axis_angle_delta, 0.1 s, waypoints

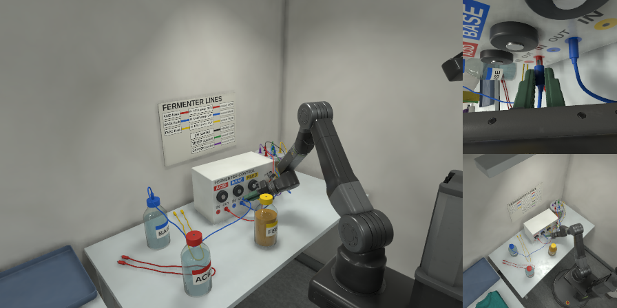R 635 -68 877, 67 60 -43, -2 -57 -82, 12. Base. Camera -205 795 1537, 70 -64 -33, -68 -73 -3

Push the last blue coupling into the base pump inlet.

position: 0.1 0.3 -1.6; rotation: 0.97 0.24 -0.11 0.5; gripper: 0.0
base: 0.0 0.1 0.0
